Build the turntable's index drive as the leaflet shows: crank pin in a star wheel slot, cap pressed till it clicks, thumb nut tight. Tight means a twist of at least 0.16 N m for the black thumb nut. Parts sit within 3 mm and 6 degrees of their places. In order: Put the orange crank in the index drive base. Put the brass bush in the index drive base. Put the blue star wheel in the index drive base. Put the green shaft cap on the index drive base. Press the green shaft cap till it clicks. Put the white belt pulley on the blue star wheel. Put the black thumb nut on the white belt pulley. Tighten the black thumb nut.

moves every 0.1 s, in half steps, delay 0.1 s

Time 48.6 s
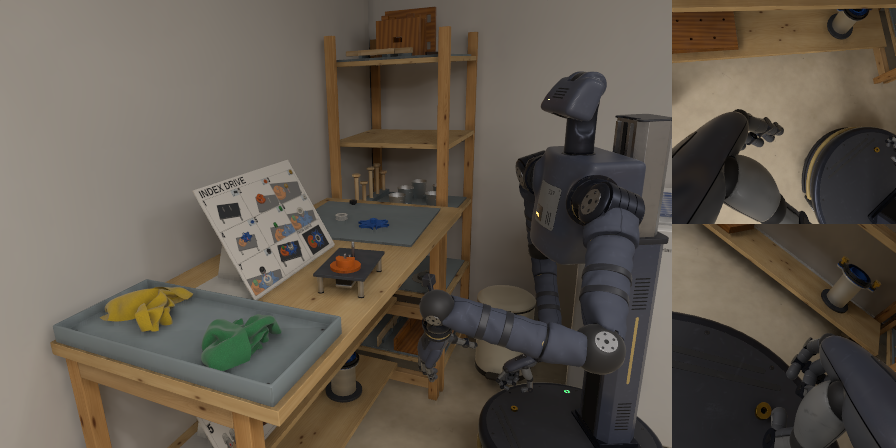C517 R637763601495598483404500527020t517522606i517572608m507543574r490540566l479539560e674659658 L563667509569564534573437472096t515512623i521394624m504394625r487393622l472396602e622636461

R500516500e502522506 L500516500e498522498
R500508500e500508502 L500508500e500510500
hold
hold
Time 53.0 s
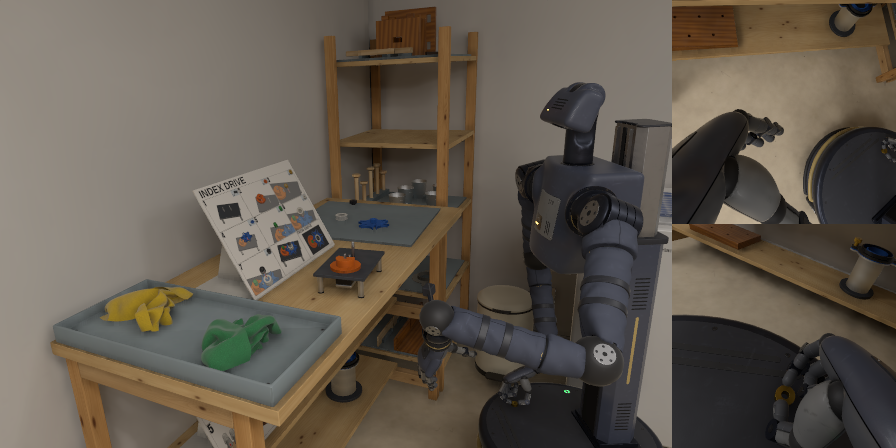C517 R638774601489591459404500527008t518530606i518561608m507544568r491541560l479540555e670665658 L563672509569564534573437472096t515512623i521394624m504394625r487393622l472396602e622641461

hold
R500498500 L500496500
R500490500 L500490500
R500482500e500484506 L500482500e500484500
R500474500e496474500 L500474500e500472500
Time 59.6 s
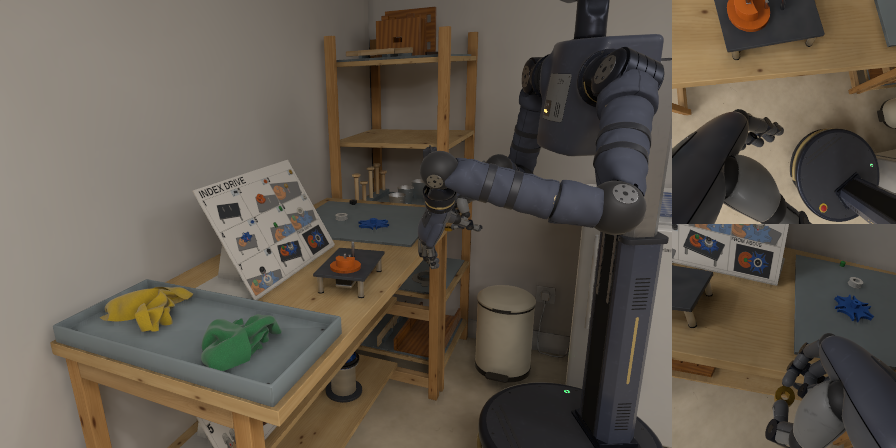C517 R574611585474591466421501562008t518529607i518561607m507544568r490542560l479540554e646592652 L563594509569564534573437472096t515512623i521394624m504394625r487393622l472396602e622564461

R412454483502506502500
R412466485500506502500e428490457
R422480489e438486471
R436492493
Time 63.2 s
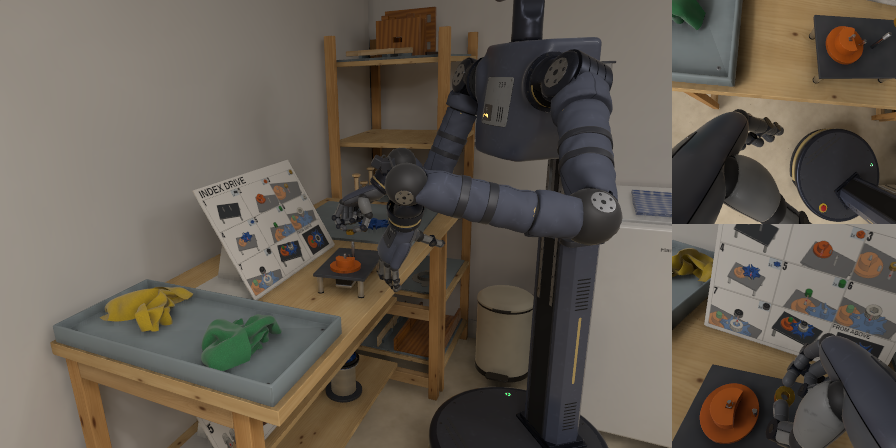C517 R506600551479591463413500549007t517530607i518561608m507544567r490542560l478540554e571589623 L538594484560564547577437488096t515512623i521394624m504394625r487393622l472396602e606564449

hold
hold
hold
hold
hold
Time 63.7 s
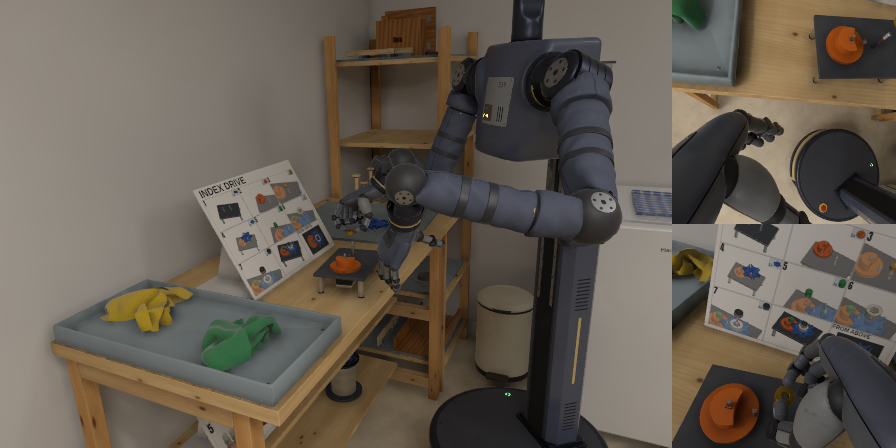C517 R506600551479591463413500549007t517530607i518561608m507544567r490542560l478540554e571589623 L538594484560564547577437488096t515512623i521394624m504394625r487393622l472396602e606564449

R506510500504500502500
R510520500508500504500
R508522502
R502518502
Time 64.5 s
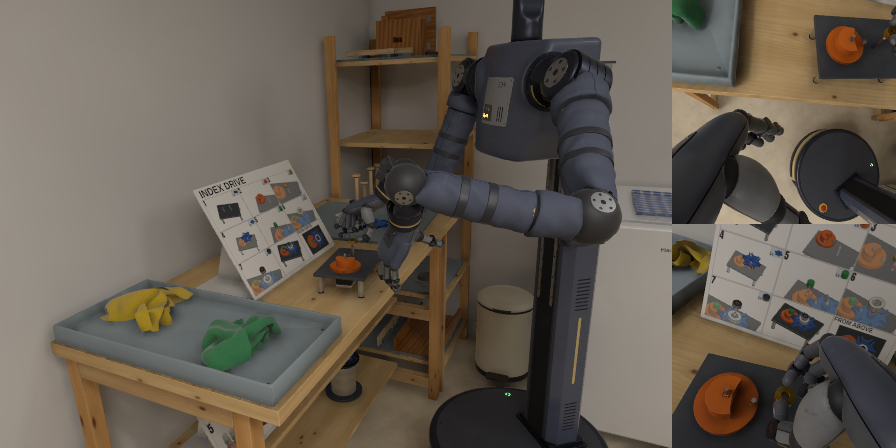C517 R507607551478591466413497549007t518530607i518561608m507544567r490542560l478540554e573590624 L538594484560564547577437488096t515512623i521394624m504394625r487393622l472396602e606564449

R500530502
R500532502
R500528500
R500524500e500500506
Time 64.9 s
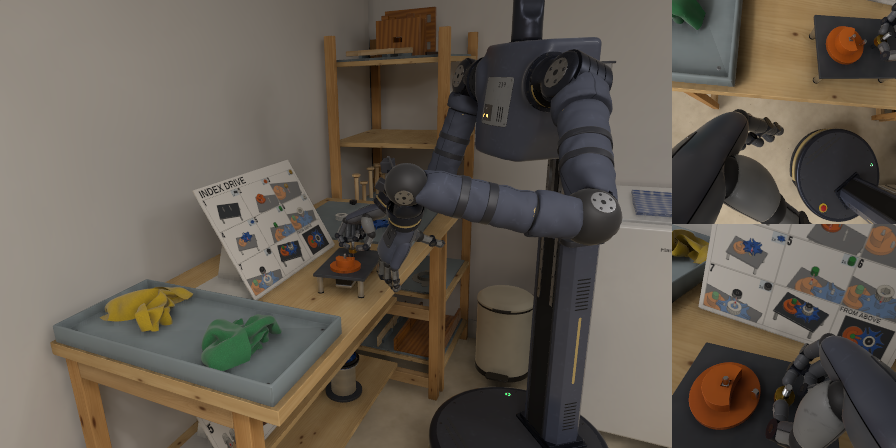C517 R507614551478591466413497549007t518530607i518561608m507544567r490542560l478540554e575591625 L538594484560564547577437488096t515512623i521394624m504394625r487393622l472396602e606564449

R500518502
R500510500
R500506500
R500504500
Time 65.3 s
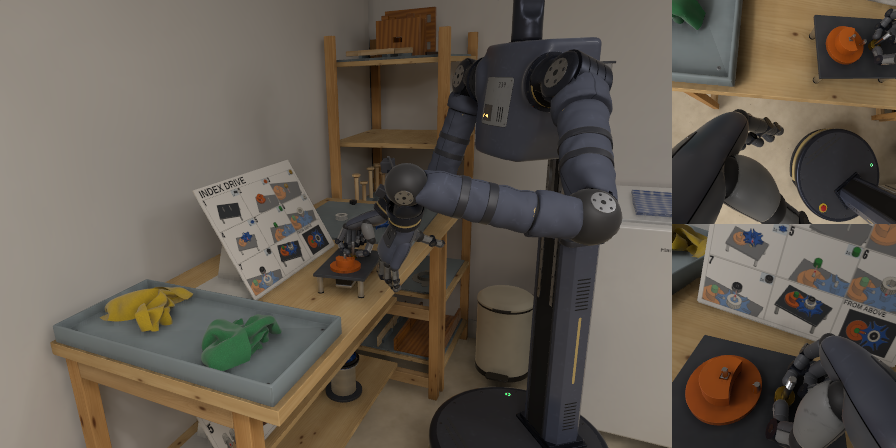C517 R507617551478591466413497549007t518530607i518561608m507544567r490542560l478540554e575591626 L538594484560564547577437488096t515512623i521394624m504394625r487393622l472396602e606564449

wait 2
Ri500499499
Rt499500500i500499500
R500498500t500498500i500502500
R500496500t500496501i500503500
R500486500t500495500i499505500
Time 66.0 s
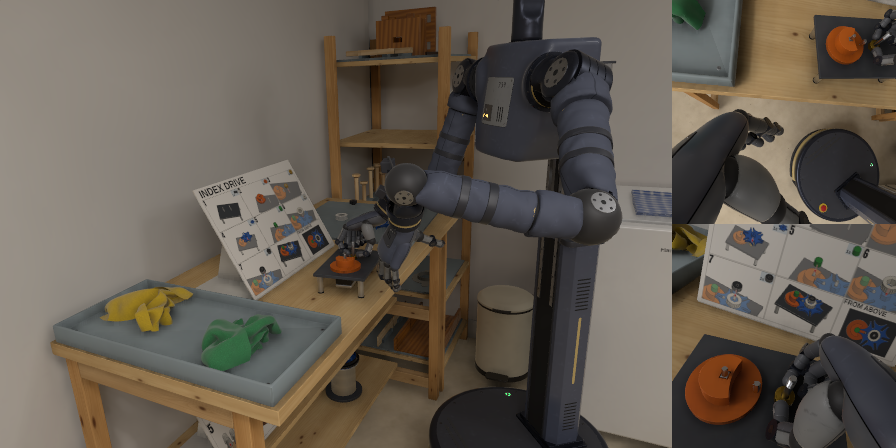C517 R507617551478591466413497549009t517529607i518562608m507544567r490542560l478540554e576591626 L538594484560564547577437488096t515512623i521394624m504394625r487393622l472396602e606564449

R500474500t500495500i499508500m500500503r500500502l500500502
R500462500t499498500m500499505r500500503
R500456502m500499505r500500503l500500503
R500456506
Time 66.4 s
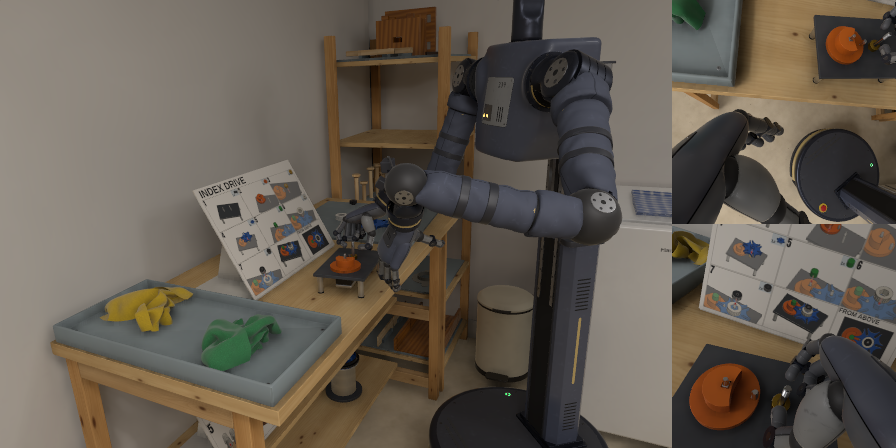C517 R507611551478591466413497549018t517524607i517570608m507543571r490542562l478540556e575591625 L538594484560564547577437488096t515512623i521394624m504394625r487393622l472396602e606564449

R502460510t500500499m500500502r500500502
R502476508l500500501e490496504
hold
R500500500r500499501
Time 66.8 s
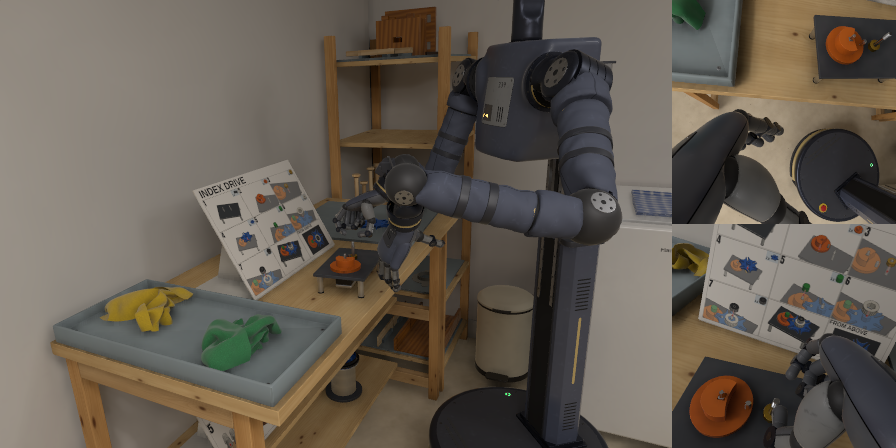C517 R507604552478591466413497549018t517524606i517571608m507543574r490542564l478540558e573590625 L538594484560564547577437488096t515512623i521394624m504394625r487393622l472396602e606564449

Rl501499501
hold
Rt500498504i499503505
Rt501489514i498514514
Rt502477518i498527516r500500501
Rt498469512i499529509
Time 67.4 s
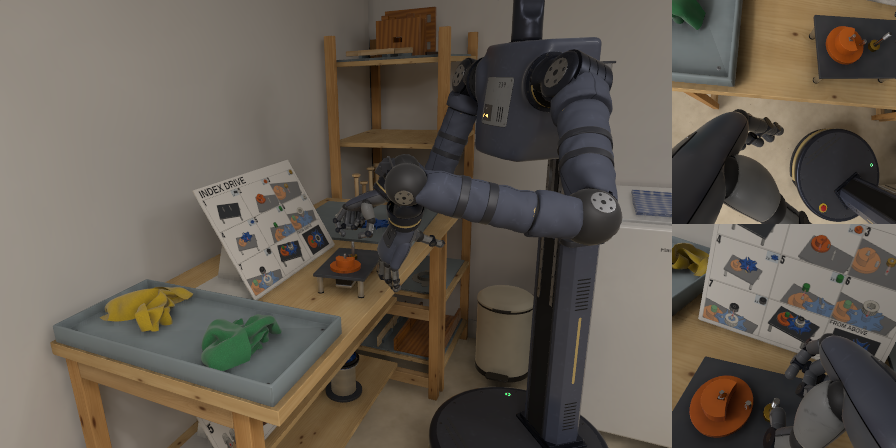C517 R507604552478591466413497549024t517521612i516576615m507543574r490541565l479539559e573590625 L538594484560564547577437488096t515512623i521394624m504394625r487393622l472396602e606564449

Rt498476503i501518501
Rt497487499i501507499
Rt499495499
hold
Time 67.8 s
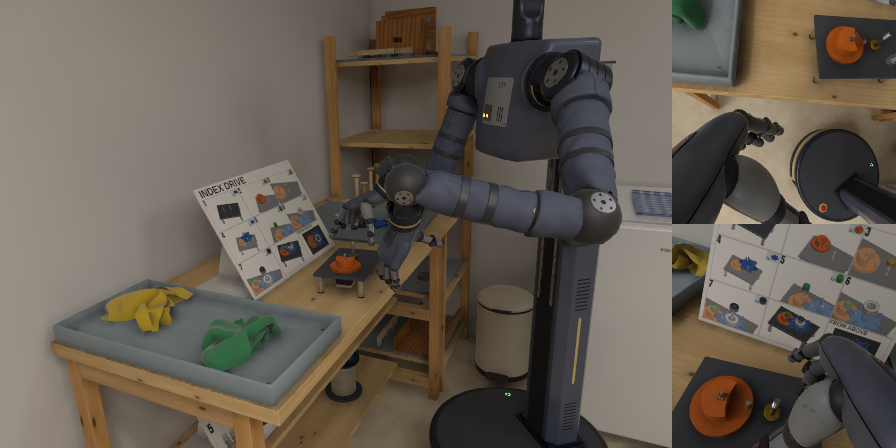C517 R507604552478591466413497549070t515489623i515605624m507543574r490541566l479539559e573590625 L538594484560564547577437488096t515512623i521394624m504394625r487393622l472396602e606564449

R500498504t500504501i500496501
R495486520t500511501i500489501
R491474540t500515501i500488501
R488474564498502500500t500513500i500487500
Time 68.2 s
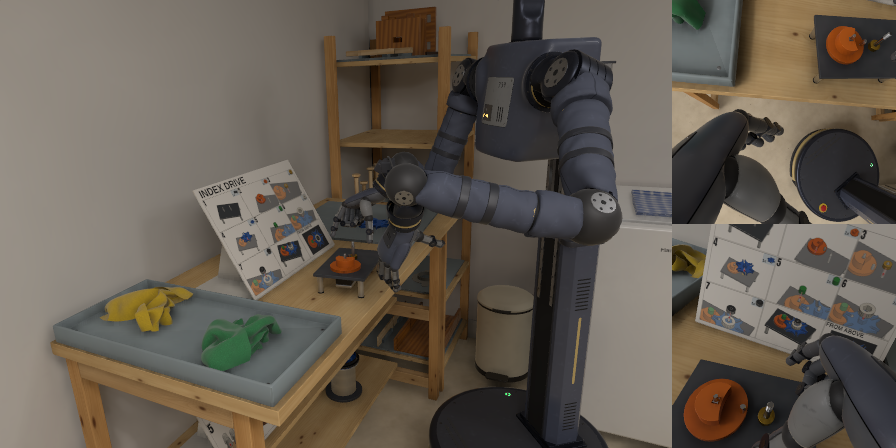C517 R507602555477591466413497549059t515496625i515597625m507543574r490541566l479539559e572590626 L538594484560564548577437488096t515512623i521394624m504394625r487393622l472396602e606564449

R490482584496502502500t500511500i500487500e508494570
R494488598494504502500t500513500i500487500e520490589
R497490606492506504500t500513500i500487500e534484597
R503496608490506508500t500511500i500490500e551478605
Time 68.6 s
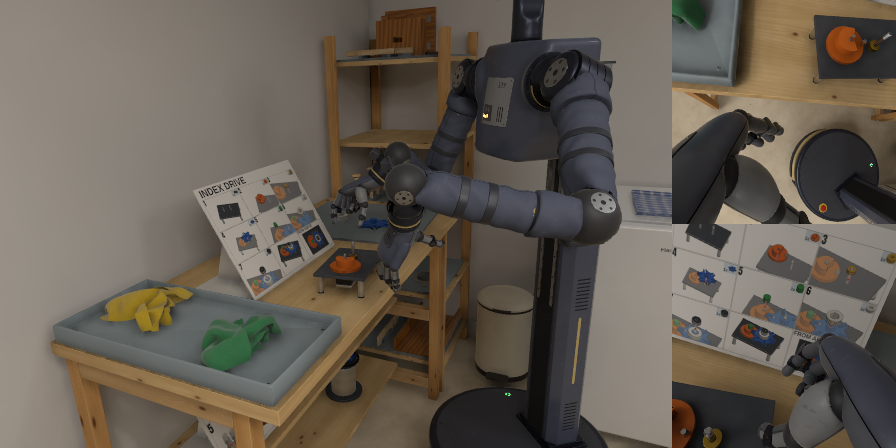C517 R505598574476590464414498551034t515512625i515580625m507543574r490541566l479539559e574589641 L538594484560564548577437488096t515512623i521394624m504394625r487393622l472396602e606564449

R509498608486506510500t500503500i500495500e565470612
R515500608480508511500t500501500i500497500e581458614
R519502609476510515500t500502500e595444612
R523502605474512519500t500503499i500496499r500500499e606434601
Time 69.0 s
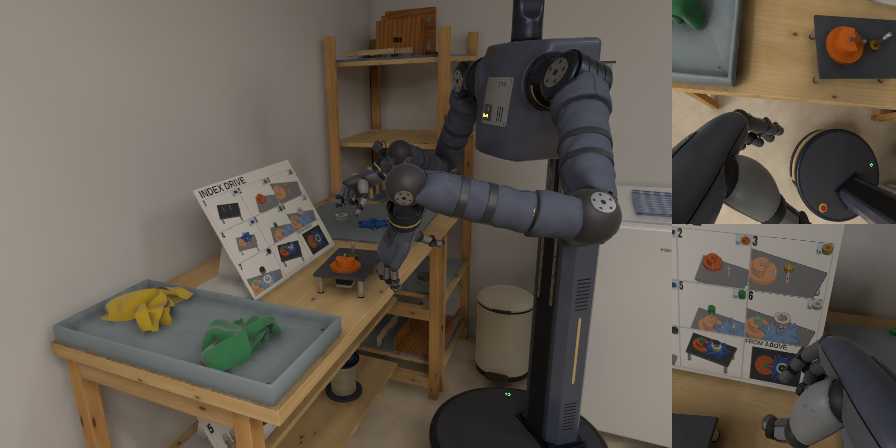C517 R507598598466582454417498556024t515518625i515573625m507543574r490541566l479539559e589582665 L538594484560564548577437488096t515512623i521394624m504394625r487393622l472396602e606564449

R526504599471512521500t500502500i499500500r499500500
R530506597471514521500t500503500i500497500
R536508599476516519500t500499500i500502500
R542510599484518514500t499500500i500501500
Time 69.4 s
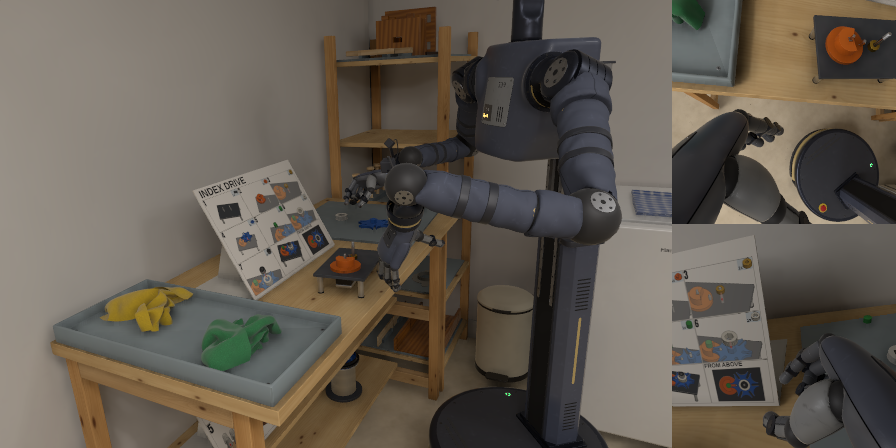C517 R512598619450565442424498565020t515522624i515571625m507543574r490540566l479539559e613567683 L538594484560564548577437488096t515512623i521394624m504394625r487393622l472396602e606564449

R544512597490518508500e606462487
R546512595498520502500r501500500e586462484
R548514591504522494500e570460488
R550520583508522490500e558464487
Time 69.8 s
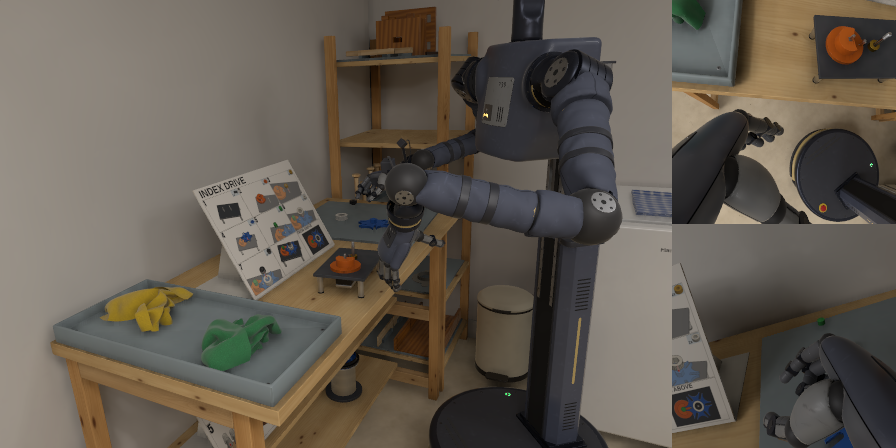C517 R521600641440560447433499575021t515521624i515572625m507543574r490540566l479539559e636557682 L538594484560564548577437488096t515512623i521394624m504394625r487393622l472396602e606564449

R550524575508522488500e550470485
R545528559506520492500e545486475
R537532545502514496500e539500467
R527536529500512498500e531514463
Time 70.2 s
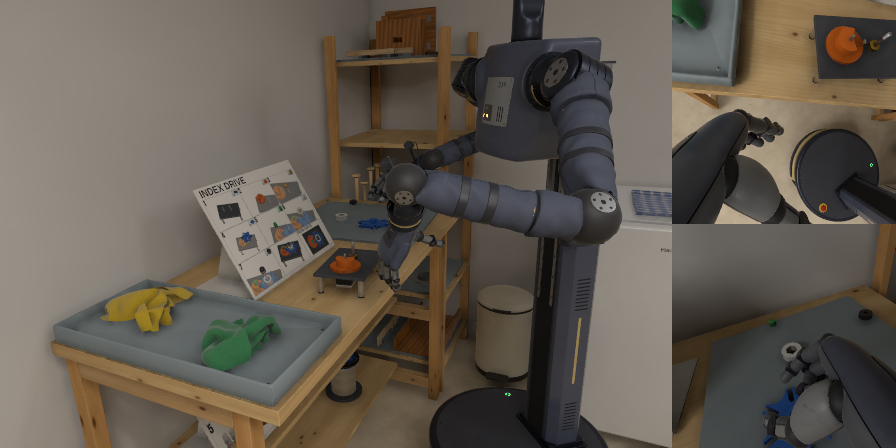C517 R532605656437566459445500584021t515521624i515572625m507543574r491540566l479539559e648551678 L538594484560564547577437488096t515512623i521394624m504394625r487393622l472396602e606564449

R520536518498510502500
R510532510498508504500
R504526504
R502516500500502500500
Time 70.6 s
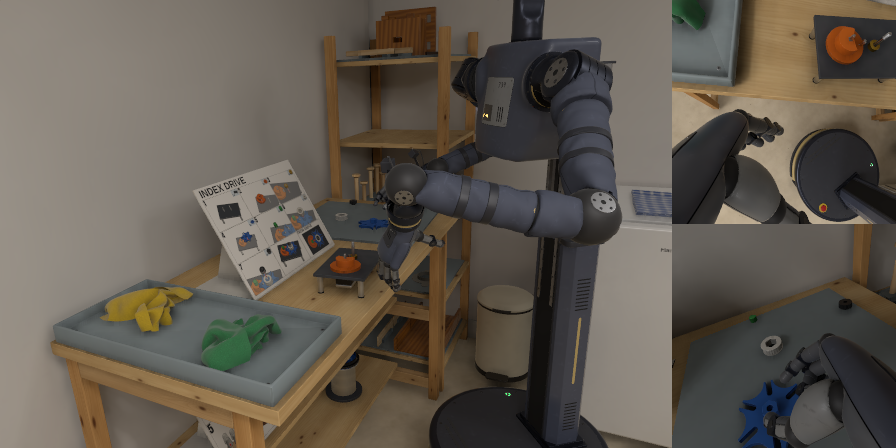C517 R535613660434565462451500587021t515521624i515572625m507543574r491540566l479539559e654555669 L538594484560564547577437488096t515512623i521394624m504394625r487393622l472396602e606564449

hold
hold
hold
R486514494
R474530489
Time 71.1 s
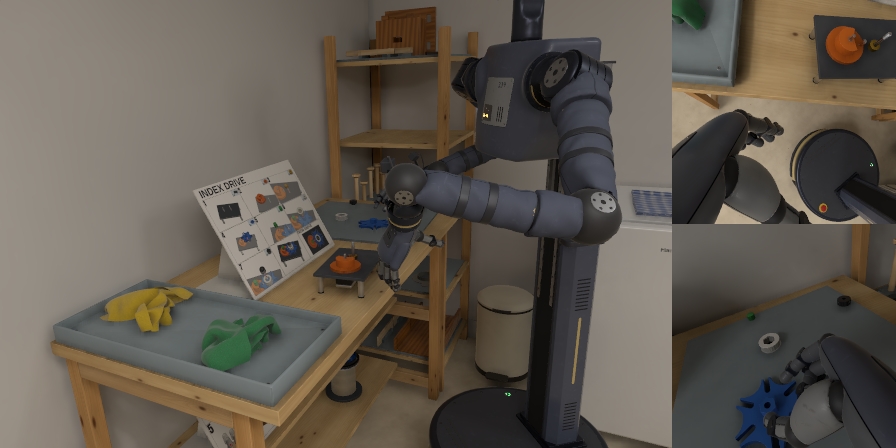C517 R535614660433565463451500587021t515521624i515572625m507543574r491540566l479539559e654557667 L538594484560564547577437488096t515512623i521394624m504394625r487393622l472396602e606564449

R474532489
R480530492
R488526494e486522490
R494522496e490516490
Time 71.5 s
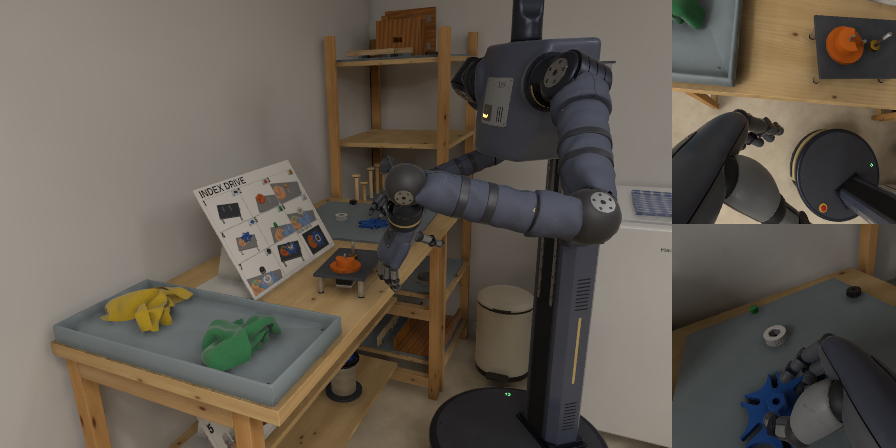C517 R530621658433565463451500587021t515521624i515572625m507543574r491540566l479539559e649564665 L538594484560564547577437488096t515512623i521394624m504394625r487393622l472396602e606564449

R498512498e496508494
Re498502498
hold
hold
Rt500504500i500497500
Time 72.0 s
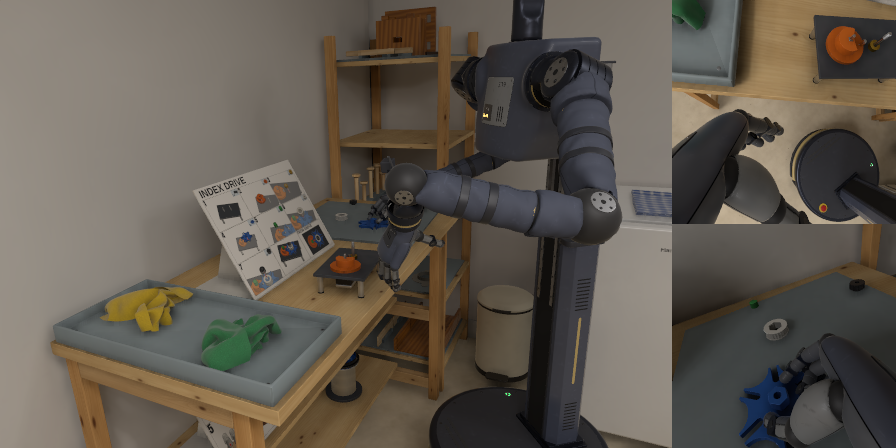C517 R529624658434565463451500587021t515521624i515572625m507543574r491540566l479539559e648566664 L538594484560564547577437488096t515512623i521394624m504394625r487393622l472396602e606564449

Rt500505500i500496500
Ri500496500
Rt500504500i500496500
Rt500504500i500496500
Rt500504500i500496500
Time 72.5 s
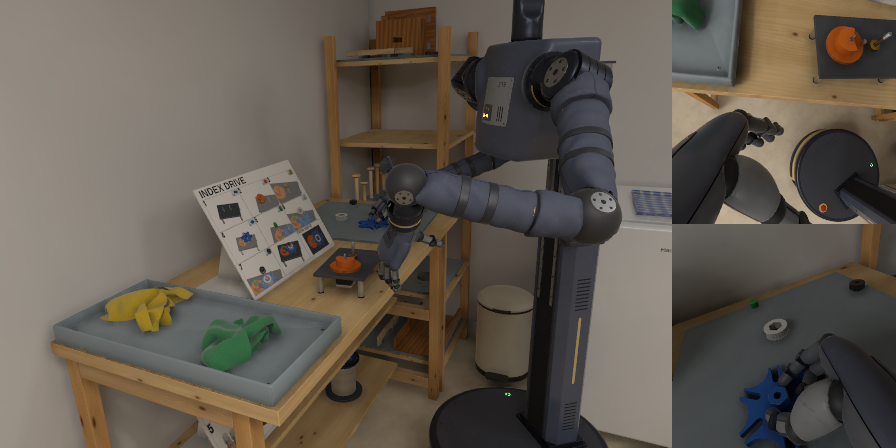C517 R529624658434565463451500587014t515526624i515568625m507543574r491540566l479539559e648566664 L538594484560564547577437488096t515512623i521394624m504394625r487393622l472396602e606564449

Rt500504500i500496500
Rt500504500i500496500
Rt501500500i500499500
Rt501507498i501493498m499500499r500500499l500500499
Rt501515495i502485495m500500497r500500497l500500497
Rt502520493i503481493
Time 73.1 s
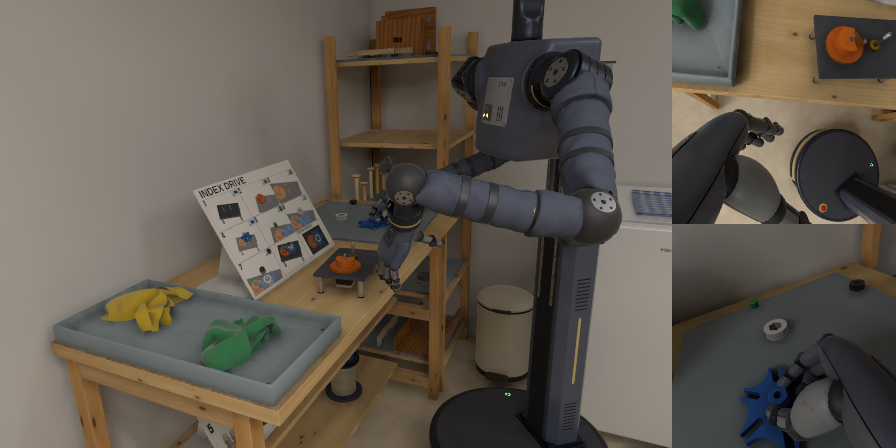C517 R529624658434565463451500587008t515530624i515564625m507543574r491540566l479539559e648566664 L538594484560564547577437488096t515512623i521394624m504394625r487393622l472396602e606564449

R498498500m500500497r499500497l501501497
R500484500i503481493m500500497r499500497l501501498
R500468498m500500497l501501498
R498458492500496502500m500500497r500500497l500500498e499474530
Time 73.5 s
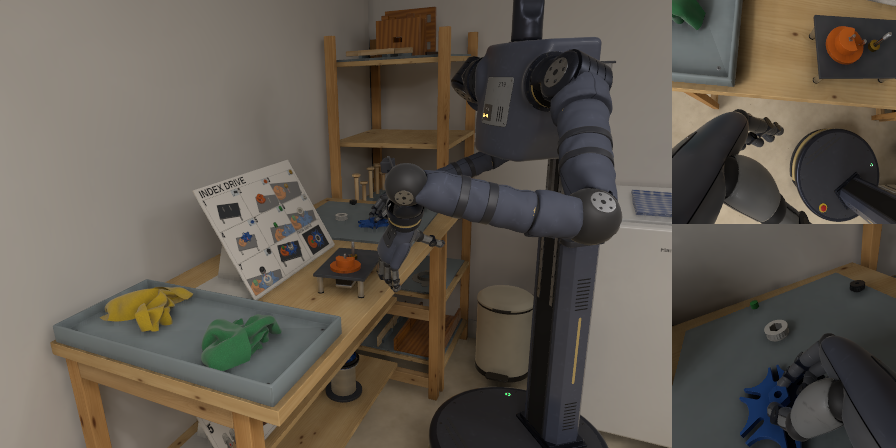C517 R529622658433565463451500587006t515532624i515563625m507543570r490540562l479540555e648565664 L538594484560564547577437488096t515512623i521394624m504394625r487393622l472396602e606564449

R495452480498492502500
R491454458498490502500m500500497r500501497l500500498
R488458438498488502500
R482462420498484504500m500500497r500501498l500501498
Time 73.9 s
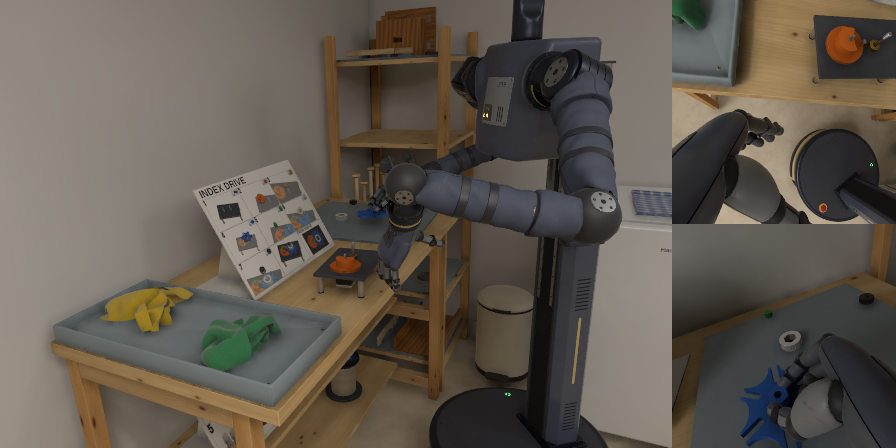C517 R528613653435564459447500585006t515532624i515563625m507544567r490541559l479540553e647560670 L538594484560564547577437488096t515512623i521394624m504394625r487393622l472396602e606564449

R480466409496482506500e472520505
R480472405496482506500e468526503
R480478403496480506500m500501499r500501499l500501499e462530499
R478480403496480504500e456534495
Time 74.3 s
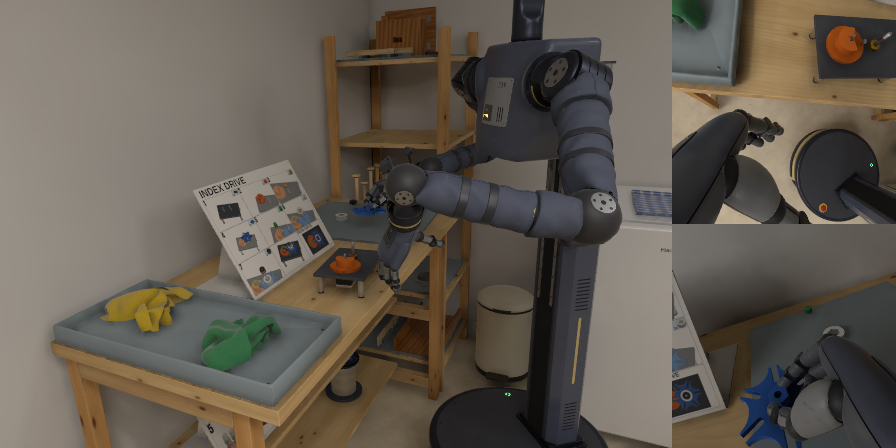C517 R524605633438560450437500578006t515532624i515563625m507544564r490541557l478541551e642565671 L538594484560564547577437488096t515512623i521394624m504394625r487393622l472396602e606564449

R478480403496480504500e448536495
R478480401498478502500
R480482401500478500500
R478484403500480500500
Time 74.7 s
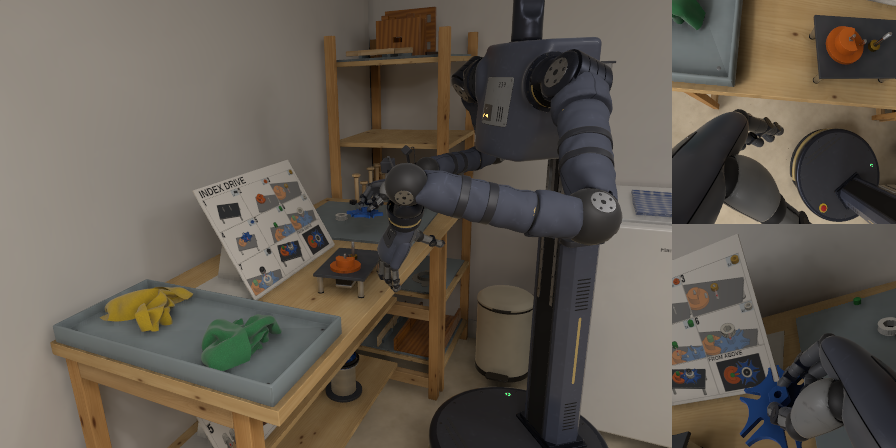C517 R520601611445558439426500567007t515532624i515563625m507545563r490542556l478542551e630573670 L538594484560564547577437488096t515512623i521394624m504394625r487393622l472396602e606564449

R478486403502480498500e425540478
R478486401504478496500e415538474
R478486401504478496500e417538462
R478488401504480496500e421536450
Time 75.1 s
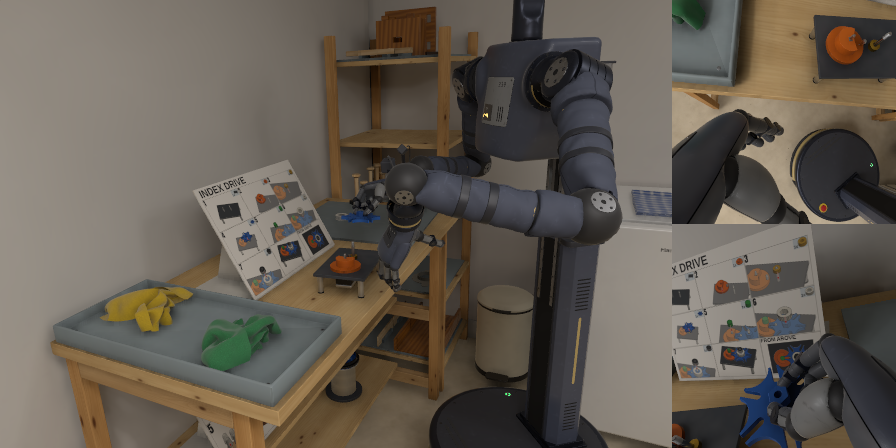C517 R515598589456559433416500555007t515532624i515563625m507545563r490542556l478542551e614582664 L538594484560564547577437488096t515512623i521394624m504394625r487393622l472396602e606564449

R478490403506482498500e425532444
R482492414506484498500e435524444
R486496426504486498500e447518449
R488498440502490498500e461512457
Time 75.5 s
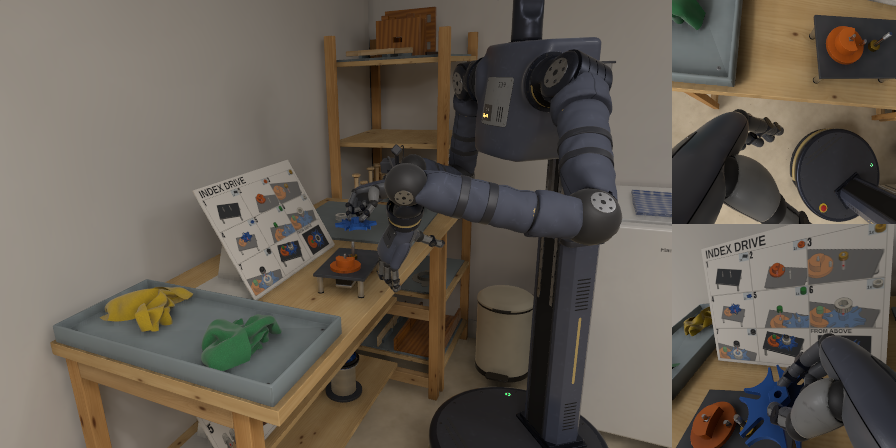C517 R511596568466563430410499543007t515532624i515563625m507545563r490542556l478542551e598589652 L538594484560564547577437488096t515512623i521394624m504394625r487393622l472396602e606564449

R489500452500492500500e469508465
R491504462500494500500
R493506470500496500500
R497510478500496500500
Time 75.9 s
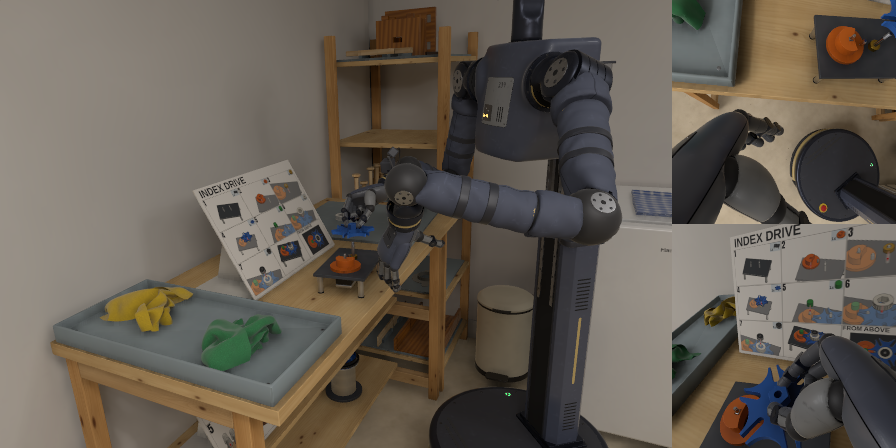C517 R509596556471564429407500537007t515532624i515563625m507545563r490542556l478542551e591592643 L538594484560564547577437488096t515512623i521394624m504394625r487393622l472396602e606564449

R498510484500496500500
R498506492
hold
hold
